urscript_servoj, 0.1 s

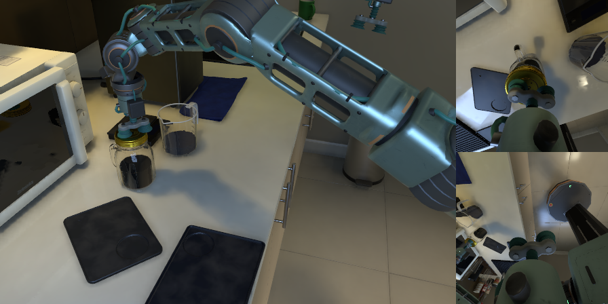R joints 145 9 64 93 48 -56 45, 459 21 343, -4 25 -97, -58 -79 -18, 40. L joints 122 29 11 55 48 -56 119, 621 527 140, 0 0 -100, 2 -100 0, 0. Torso joints 705. Camera -163 722 627, 72 -40 -57, -49 -87 0
servoj([2.5245, 0.1520, 1.1243, 1.6198, 0.8338, -0.9727, 0.7924]) # right
rq_move(0) # right
servoj([2.1239, 0.5144, 0.1878, 0.9603, 0.8310, -0.9731, 2.0730]) # left
rq_move(255) # left
set_torso([0.705])

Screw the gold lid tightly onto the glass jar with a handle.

servoj([2.5217, 0.1432, 1.1186, 1.6059, 0.8336, -0.9789, 0.7868]) # right
servoj([2.1321, 0.5083, 0.1245, 0.9961, 0.7125, -0.9867, 1.8377]) # left
